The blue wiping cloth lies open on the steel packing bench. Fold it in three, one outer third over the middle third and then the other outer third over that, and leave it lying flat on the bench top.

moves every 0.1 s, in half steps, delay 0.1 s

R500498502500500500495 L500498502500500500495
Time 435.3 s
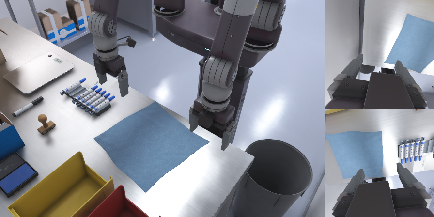C545 R461649427500600501423500563094e482536464 L535649372500600500422500563094e555535407

R511502511500494500500 L501502512500508500500
R527506523500484500490 L501506530500520500488
R546514537500472500500 L502512552500534500500
R560520548500462500486 L503518568500546500486
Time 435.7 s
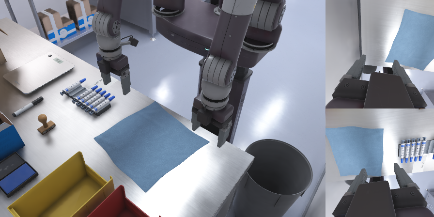C545 R465650430500600501418500557079e483536464 L535650376500600500429500570079e555535408

R568528555500452500500 L504528576500558500500
R575536560500444500486 L503536580500568500486
R573544558500440500500 L503544578500574500500
R564550551500440498487 L502548570502574500487
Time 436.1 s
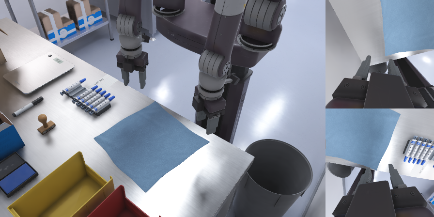C545 R479657442499600501403499523051e489535465 L535657392500600499467501594051e552535412

R557554544500440498500 L503552562502574500500
R549556539500440500488 L502556554500574502488
R542562534500440500500 L503562546500574502500
R533568527498440500500 L504566538500574500500e454560481
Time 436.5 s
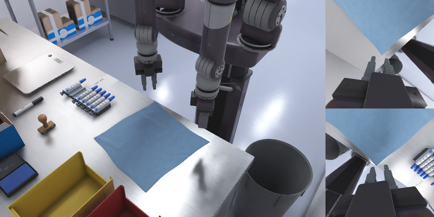C545 R491669450500600501402500478026e493541459 L535669404500600500522500598026e544542412

R524566521498444500500e505564455 L503564528500568500500
R516560514500450500500 L504560518500560500500
R509550507500460500500 L501550510500550502500
R505538506498470500500 L503538506500538502500
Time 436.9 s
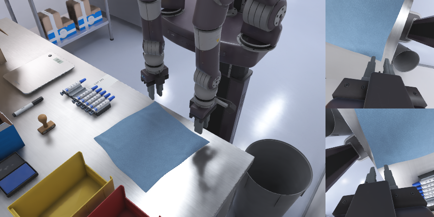C545 R495683454500600501418501442026e495555451 L535683409500600500565499576026e535555409

R502522504498482500500 L502522504500522500500
L502508502
R500500502 L500500502
hold
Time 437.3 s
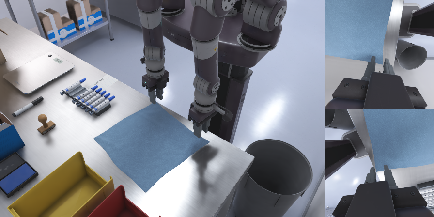C545 R495687454500600500425500433026e494560448 L536687409500600500575500566026e533561407

hold
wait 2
L500496502
R502498504
hold
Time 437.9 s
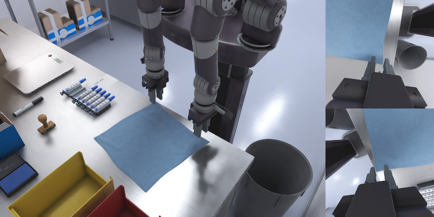C545 R495687454500600500425500434026e494560448 L536687409500600500575500567026e533561407

R500498502
hold
R502502502 L502502502
R507514505 L506514503
R509528507 L508528503
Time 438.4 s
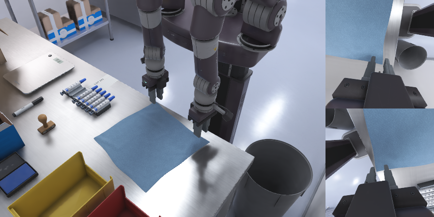C545 R496687454500600500425500434026e494561448 L536687409500600500575500567026e533561407

R509536507 L510536503
R509534505 L508534501
R504526504 L504526502
R502518504 L502518502
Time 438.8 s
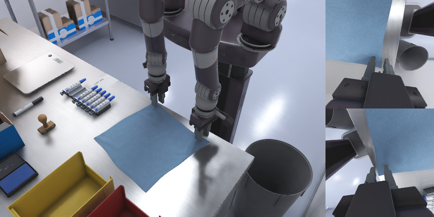C545 R497694455500600500425500434026e496568445 L537694409500600500575499567026e532568404

R500510504 L502510504
R500506504500498500500
R500506502 L502506504
L500504504
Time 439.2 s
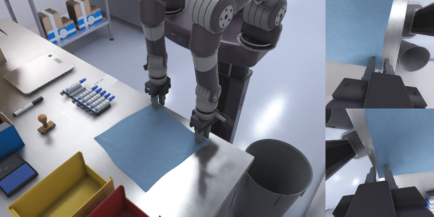C545 R497696456500600500425500433026e496570445 L537696409500600499575501567026e532570404

R500504500
L502504502
hold
hold
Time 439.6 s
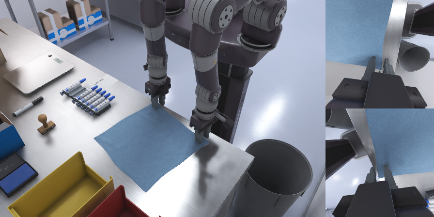C545 R497696455500600500426500433025e496570445 L537696409500600500575501567026e532570404

hold
R500504502
R500504502500500498494 L500502502500500500494
R500504500 L498500500
R498504498500500500487 L498500498502500498490
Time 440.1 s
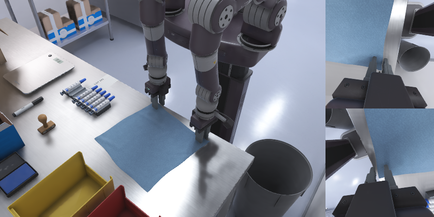C545 R497696455500600500426500433020e496570445 L537696409499600499575501567020e532570404

R496502498 L496502498502500498490
R496502498500500498494 L498502498500500500497
R496502498 L496502496
R496504500502500500495
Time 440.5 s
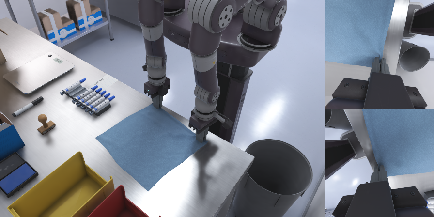C545 R497696454500600499426500433004e495570445 L536696408500600500575500566007e532570404

R494504499 L496502496500500500495
R496502498 L496502496
hold
R498502500
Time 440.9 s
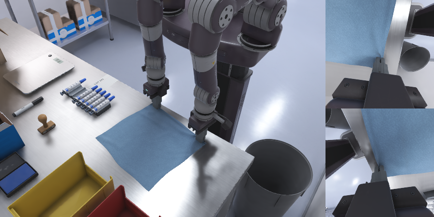C545 R496696454500600500426500433002e494570445 L536696408500600500575500567002e532570404

hold
hold
hold
hold
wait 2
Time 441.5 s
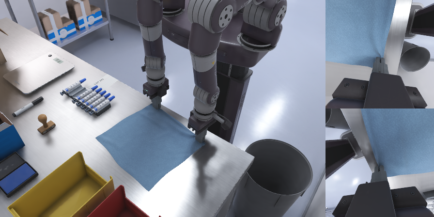C545 R496696454500600500426500433002e494570445 L536696408500600500575500567002e532570404

hold
hold
hold
hold
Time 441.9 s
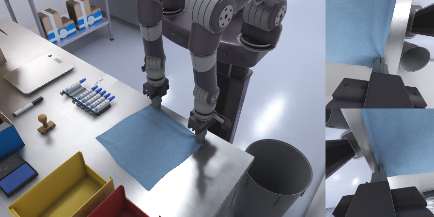C545 R496696454500600500426500433002e494570445 L536696408500600500575500567002e532570404

hold
hold
hold
hold
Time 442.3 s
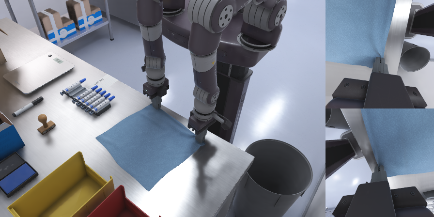C545 R496696454500600500426500433002e494570445 L536696408500600500575500567002e532570404

hold
hold
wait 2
R500500502 L500500500
R500492502 L500490500
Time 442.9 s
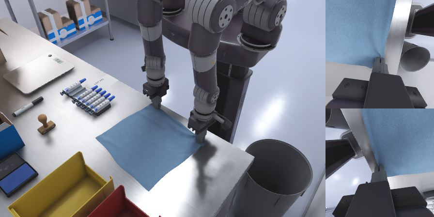C545 R496696454500600500426500433002e494570445 L536696408500600500575500567002e532570404

R500478502 L500478500
R500460504 L502462502
R500448504 L502450504
R500440504 L500438502
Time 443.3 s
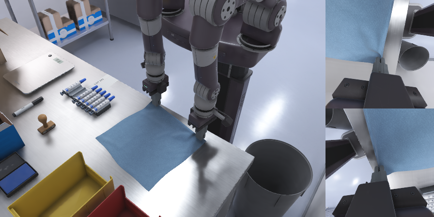C545 R496691454500600500426500433002e494565446 L535690407499600500575500567002e533565405

R500436504500500500500 L500434502
R500438502 L500436500
R500444502 L500442500
R500454502 L500452500
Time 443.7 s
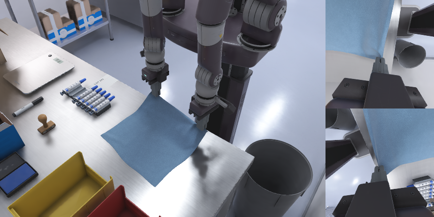C545 R496678454500600499426500433002e495552452 L536677408499600500575501566002e537552409

R500468502 L500464502
R500482502 L500480502
hold
hold
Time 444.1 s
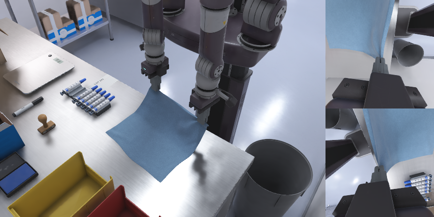C545 R496672454500600500426500433002e496545456 L535671408500600500575500567002e540545412

hold
hold
hold
hold
R498500502 L498498498
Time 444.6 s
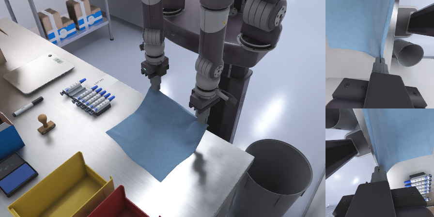C545 R496672454500600500426500433002e496545456 L535671408500600500575500567002e540545412

R487502491 L489502489
R476506481 L476506481
R466514469 L465516472
R460526466 L458526464
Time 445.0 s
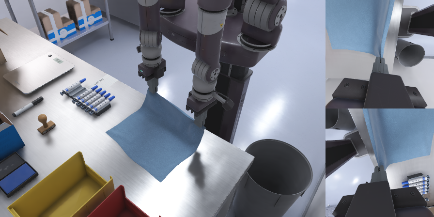C545 R492673451500600500426500433002e494546456 L532672405500600500575500567002e539546411

R456542463 L457542460
R455554461 L458554462
R462558464 L464558468
R469554471 L471556473
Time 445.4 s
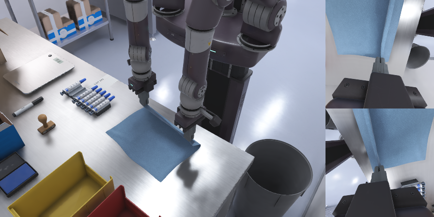C545 R483683443500600501426501433002e487555450 L523682396500600501575499567002e534555407

R476546481 L478550480
R482538486 L485540488
R489528491 L491528493
R493518495500500500511 L496518496498500500512
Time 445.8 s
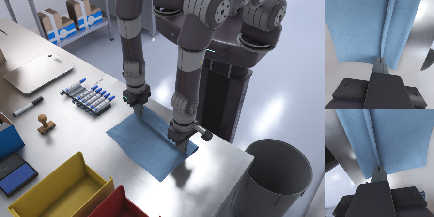C545 R478693438500600500426501433002e482566446 L518692392500600501575500567002e530566403

R498508496 L500508498
Re502504496 Le507506505
hold
hold
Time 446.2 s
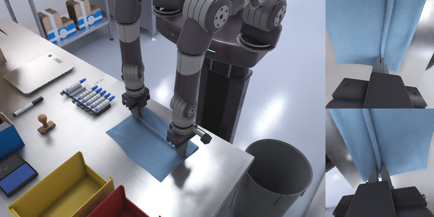C545 R478695438500600501426501433013e481568445 L517694392500600500575500566002e529569403

L500498502
hold
hold
hold
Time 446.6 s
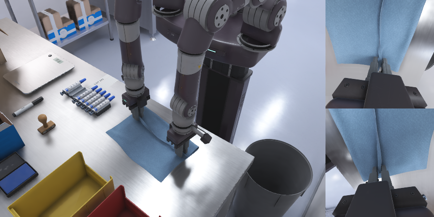C545 R478695437500600500426501433013e481568445 L517694392500600500575500566014e530569403

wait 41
R500498502 L500498500
R491498495 L491498493
R480496486 L482496484
R469494471e482500500 L471494473
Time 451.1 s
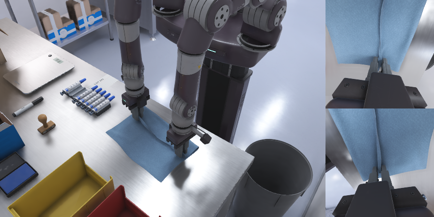C545 R477695437500600500426501433013e480568444 L517694391500600500575500567014e529569403

R460490462498500500505 L462492464500500500504
R448484451 L449486453
R437478442500500500505 L442480444500500500510
R440478444 L446480446
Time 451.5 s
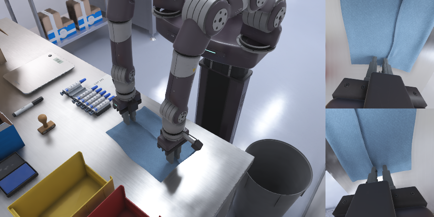C545 R468693429500600500426500433018e476568445 L508692383500600500575500567018e528571402

R446480452500500500506 L450480451500500500506
R460484462 L462484462
R471486471 L473486473
R484490486 L484490486498500502500
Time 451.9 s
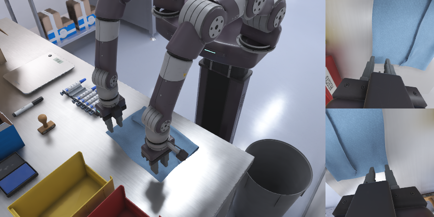C545 R457689418501600500426501433030e472569445 L498688372501600501575499566030e527574400

hold
hold
hold
hold
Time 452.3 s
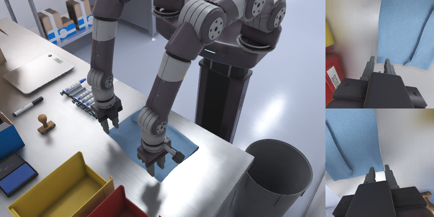C545 R455688416501600500426501433030e471570445 L496687370500600500575500566030e527574400

R500500500 L502502502
R500512498 L502514502
R500524498 L500526502
R500532498 L500532502
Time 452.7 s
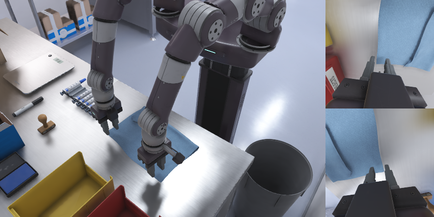C545 R455690416501600500426501433030e471571445 L496689371500600500575500566030e526576399

R500530498 L500532500
R502524502 L502526502
R502516502 L502520502
R502510502 L502512502
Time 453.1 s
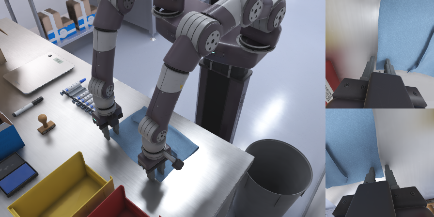C545 R454696415501600500426501433030e471577444 L496695370500600500575500566031e526582399

R500506502498500502493 L502510504500498500492
R502506502 L504508504
R504506502500500500492 L504506504500500500490
R504506504 L505504506
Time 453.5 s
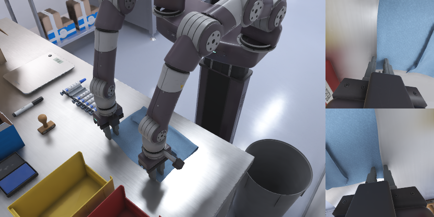C545 R455697415500600500426500433015e471578443 L496695371501600500574499567015e525582398

R505504506500502500492 L505504506498500500493
R507504507500502500492 L507504507
R507504507498500500495 L507504507500500500495
R507504507 L509504507
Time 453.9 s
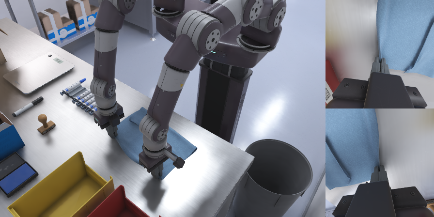C545 R455697416500600500425500434004e471577443 L497695371500600499574500567002e525581399

R507502507 L509504507
hold
R504504504
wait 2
R505492506 L507490505
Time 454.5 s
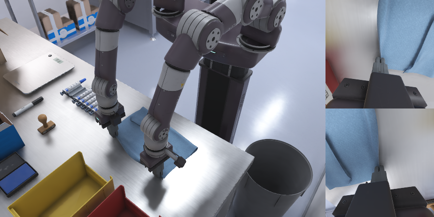C545 R456697416500600499426499433002e471577443 L497695372500600500574500567002e526581399

R509478509 L511476509
R513460513 L513460513
R520448518 L520450518
R529444527 L529444527
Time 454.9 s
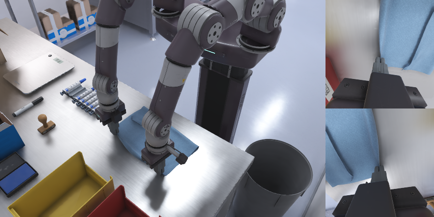C545 R457693418500600499425499433002e472572444 L499691373500600500574500567002e527576400

R538446534 L538444534
R542456538 L542454538
R540466536 L542466536
R534478531 L536478530
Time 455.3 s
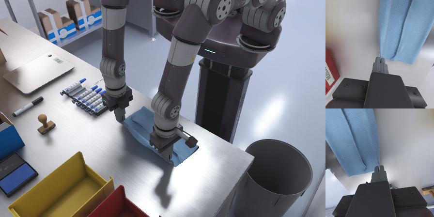C545 R465682424500600499425499433002e477560448 L506680379500600499574501567002e531563403

R527486525 L527486525
R516494514 L516494514
hold
L502498502
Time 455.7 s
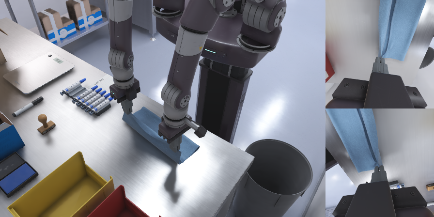C545 R470679429500600499425499433002e480555449 L512677384500600500574500567002e533557405

R500498502
hold
hold
hold
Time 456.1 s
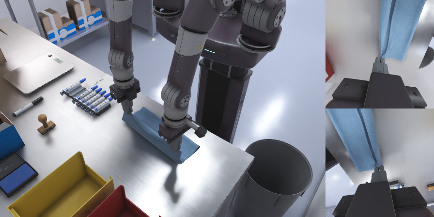C545 R470679429500600499425500433002e480555449 L512677384501600500574500567002e533557405

R513500513 L514500515
R529504525 L527504525
R540514534 L538514536
R545524539 L545522539
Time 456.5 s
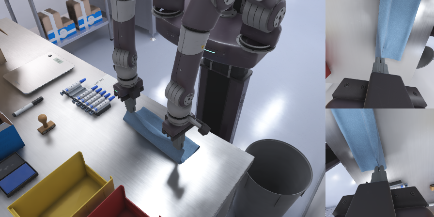C545 R474679432500600499425499433002e481554449 L515678388500600500574500567002e534557406

R545536541 L547534541
R542542538 L542542538
R536544530e509538469 L534542533e498520498
R524536521 L525536525
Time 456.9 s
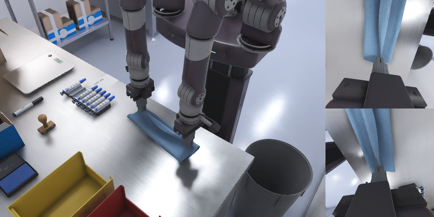C545 R483687440500600500425500433002e485560446 L524686396501600500574500567002e534560406

R518526516 L516526516
R511518511500500500512 L511518511500500500512
L507506507
hold
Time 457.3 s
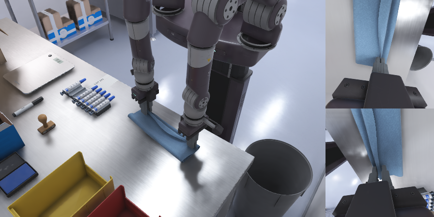C545 R486693443500600500425500433014e486565442 L527692399501600500574499567002e534566406

hold
hold
hold
R502500504 L502498502
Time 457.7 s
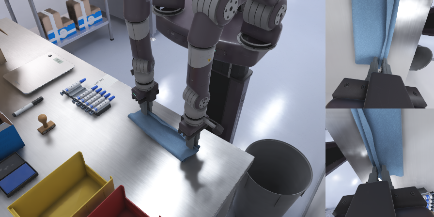C545 R486693443500600500425500433014e486566442 L527692399501600500574499567014e535566406

R509498509 L509496507
R516492514 L514492515
R518476516 L518476518
R516460516500500500528 L518460516500500500528
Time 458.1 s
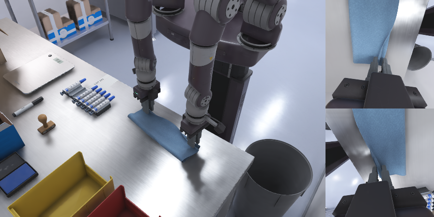C545 R488692445500600500425500434014e487565442 L529691400501600500574499567014e536565407

R509440509 L511442509
R502430502500500500531 L500430502500500500540
R498430498 L496430498500500500519
R496436496500500498507 L496436496500500500514
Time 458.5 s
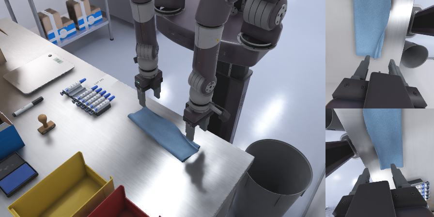C545 R490679446500600499425499433062e490554447 L531678401500600499574500567062e539554410

R496448498 L498448498
R496462500 L498462500
R498480500 L498480500
R500492500
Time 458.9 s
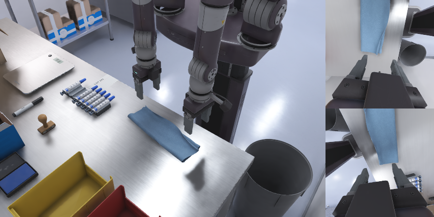C545 R489669445500600499425500434069e491543453 L530668401500600499574501567070e542544413

Re500502498 Le491498491
hold
R500498502500500500500
L502498504
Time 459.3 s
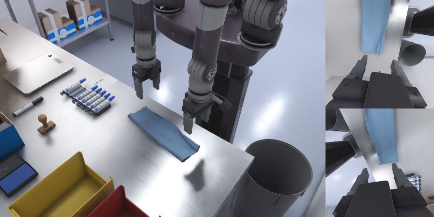C545 R488669445500600500425500433069e491542453 L530668401500600500574500567070e541543412

hold
R502500504
hold
hold
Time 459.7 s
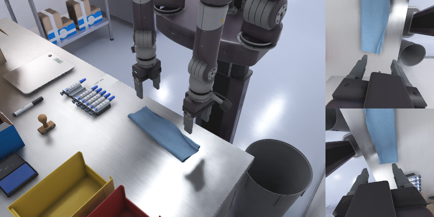C545 R489669445500600500425500433069e491542453 L530668401500600500574500567070e541543412

hold
hold
hold
hold
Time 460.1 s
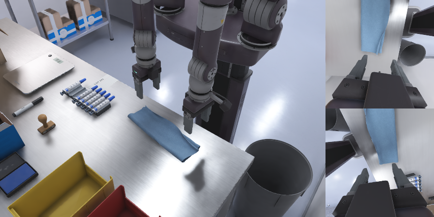C545 R489669445500600500425500433069e491542453 L530668401500600500574500567070e541543412

hold
hold
hold
hold
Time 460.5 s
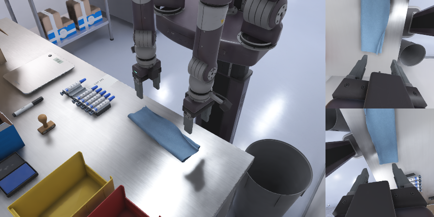C545 R489669445500600500425500433069e491542453 L530668401500600500574500567070e541543412

done
